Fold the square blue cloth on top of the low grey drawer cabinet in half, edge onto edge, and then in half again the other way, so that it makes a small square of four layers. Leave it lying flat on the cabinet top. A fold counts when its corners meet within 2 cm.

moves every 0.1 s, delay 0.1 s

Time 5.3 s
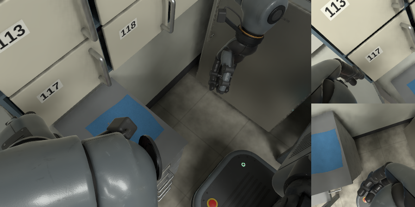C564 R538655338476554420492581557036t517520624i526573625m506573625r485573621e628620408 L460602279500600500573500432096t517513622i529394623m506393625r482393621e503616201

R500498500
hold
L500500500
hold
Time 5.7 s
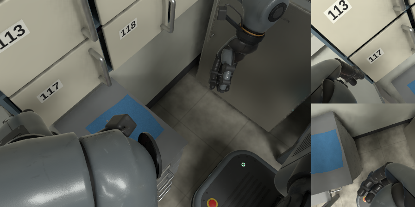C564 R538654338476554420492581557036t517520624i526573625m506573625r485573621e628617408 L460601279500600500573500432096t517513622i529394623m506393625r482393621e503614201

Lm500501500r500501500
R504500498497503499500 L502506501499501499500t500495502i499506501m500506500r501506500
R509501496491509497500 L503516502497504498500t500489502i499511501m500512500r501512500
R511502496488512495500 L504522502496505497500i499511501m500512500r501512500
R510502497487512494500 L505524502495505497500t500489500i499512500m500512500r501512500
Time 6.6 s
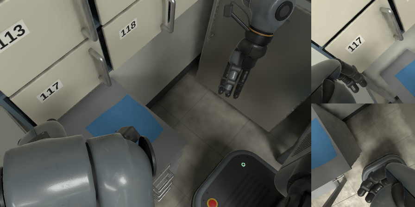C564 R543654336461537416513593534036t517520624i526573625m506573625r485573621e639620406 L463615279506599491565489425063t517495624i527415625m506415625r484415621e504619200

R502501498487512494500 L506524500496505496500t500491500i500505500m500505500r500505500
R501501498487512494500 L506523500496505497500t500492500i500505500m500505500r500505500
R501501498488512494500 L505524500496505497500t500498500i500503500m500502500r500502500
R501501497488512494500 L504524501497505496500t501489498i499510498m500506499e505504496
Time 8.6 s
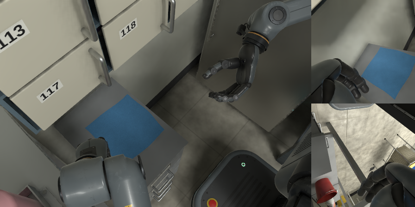C564 R533654339407511464536555424036t517520624i526573625m506573625r485573621e651630401 L468666290506599488532487406036t517480624i526428625m506427624r485427621e514637197

R494501502492509495500 L498507508505502504500
R498500501496504498500
hold
hold
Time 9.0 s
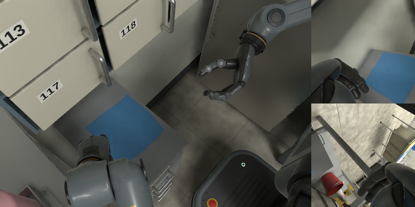C564 R531654341404516475529542414036t517520624i526573625m506573625r485573621e651630401 L467669293501600495530495405036t517480624i526428625m506427624r485427621e516640197

R499500500500500500500 L498501501500500501500
R496501501496505497500 L492510506497500504500
R492503503491510494500 L486519510493499508500
R490504504488512492500 L486521510493501511500
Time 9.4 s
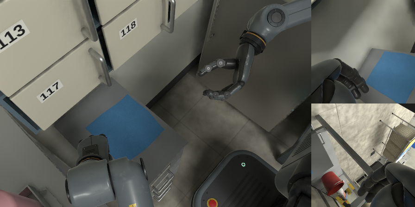C564 R530655341404518480526538411036t517520624i526573625m506573625r485573621e650631401 L465672295497600492530493405036t517480624i526428625m506427624r485427621e512638198

R489504504488512492500 L489518508495504513500
R490504503489511493500 L493514505498506513500
R490505503488511493500 L495511504499507513500
R489506503488512493500 L497509503500508511500
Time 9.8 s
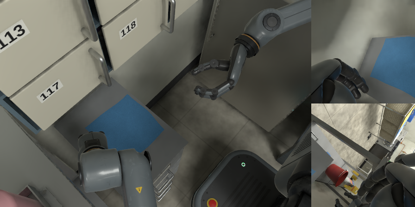C564 R525657343404526491514521403036t517520624i526573625m506573625r485573621e648631402 L460679297480597486527491404036t517480624i526428625m506427624r485427621e511638200

R488508504488512492500 L498508502500510510500
R488509503488511492500 L500507500501511510500
R488510502488510493500 L503505498501511509500
R487511502487511493500 L507504494501511509500
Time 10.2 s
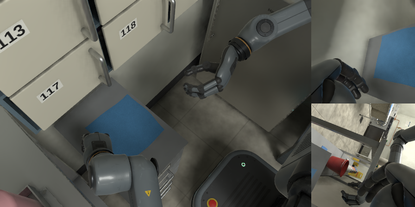C564 R520661345407537502498502400036t517520624i526573625m506573625r485573621e644631403 L458682298463592490514495401036t517480624i526428625m506427624r485427621e514639198

R488512502487511492500 L511504492502511508500
R488513502488511492500 L520508489503509506500
R487514501488511493500 L528511488503506505500
R488515500488510493500 L532514492503503501500
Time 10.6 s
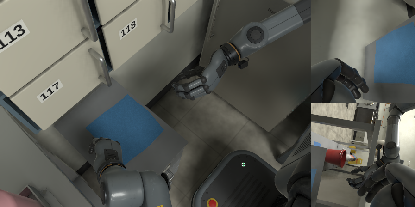C564 R515666346413549509481484403036t517520624i526573625m506573625r485573621e638632404 L463684295452588500498499400036t517480624i526428625m506427624r485427621e522638191

R488516501488511492500 L533517497504501496500
R487516502488511492500 L531521499505499493500
R487517501488511492500 L530524500505498491500
R488517500489511491500 L527526501505497491500
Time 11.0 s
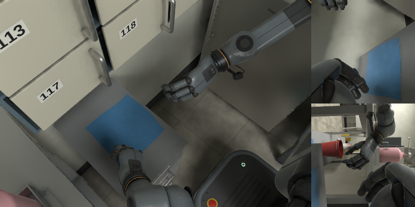C564 R509674346422561512463470412036t517520624i526573625m506573625r485573621e630633404 L478692293455589507497506400036t517480624i526428625m506427624r485427621e535641187

R488516499489511491500 L523528503506496492500
R488517499489511491500 L514530506507494493500
R488517499489512491500 L504529511508492496500
R488517499490512491500 L491519516508491500500
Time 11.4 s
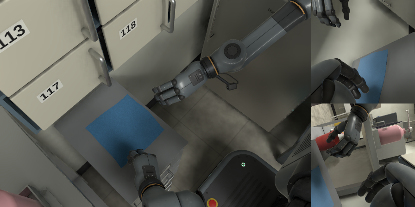C564 R504682345433573513444462426036t517520624i526573625m506573625r485573621e622632404 L487704295465593512504515401036t517480624i526428625m506427624r485427621e545649188

R489517498490512491500 L482509518508490503500
R489517499491512491500 L482502517506489504500
R489516498491512491500 L487499515504487504500
R490516498492513490500 L492499514502486501500
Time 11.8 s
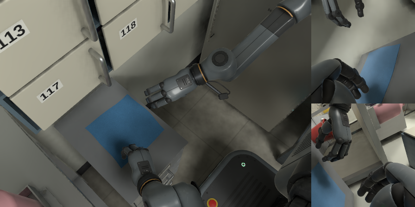C564 R499690345447584512427461444036t517520624i526573625m506573625r485573621e613633403 L481709303461590517519526405036t517480624i526428625m506427624r485427621e554664199

R490516497492513490500 L494500514500486499500
R490516497492513490500e478498493 L494500514498487496500
R491516497493513490500e477498492 L494500514497488494500
R491516497494513490500e478500491 L493500514497490492500
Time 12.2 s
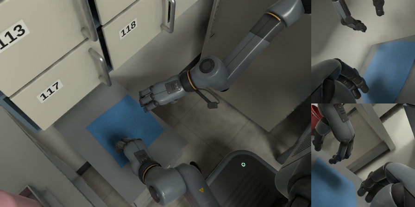C564 R495698343462592510412468464036t517520624i526573625m506573625r485573621e603632400 L478709309460591509538526411036t517480624i526427625m506427624r485427621e562675215

R492516496494513490500e480502490 L493501512496491490500
R492515496494514490500e481503489 L492501511497493489500
R493515496495514490500e481504488 L491501510498494488500
R493515496495514491500e481505487 L491501508499496487500
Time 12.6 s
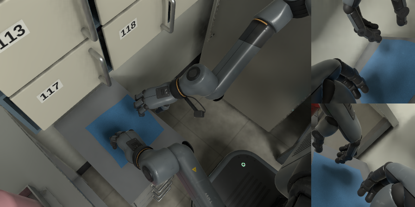C564 R492706342481598506402482489036t517520624i526573625m506573625r485573621e592634394 L475710314475597499554513417036t517480624i526427625m506427624r485427621e555682230

R494514496495514491500e482504487 L491501506500497486500
R495514495496514490500 L491502505501498486500
R495512495497513491500 L491501504503499488500
R497507497498509494500 L494501502502500492500
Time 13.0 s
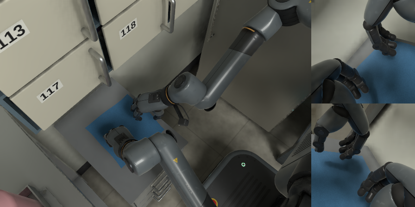C564 R490713340497600501401497511036t517520624i526573625m506573625r485573621e585636388 L471711317495600499559502419036t517480624i526427625m506427624r485427621e546683236

hold
hold
hold
R497509496500499501500 L499509501
